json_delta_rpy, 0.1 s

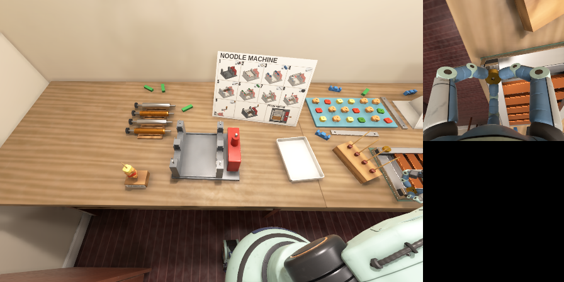R 235 -530 45, 0 0 -100, 74 -67 0, 22, tips 0 -19 131, 16 9 131, -16 10 132. Base. Head 0 57. Camera 38 209 696, 54 0 -84, 0 -100 0

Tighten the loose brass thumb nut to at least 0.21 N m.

{"arm": {"rotation": {"roll": 0.0, "pitch": 0.0, "yaw": -5.1}, "grip": 0.05}}
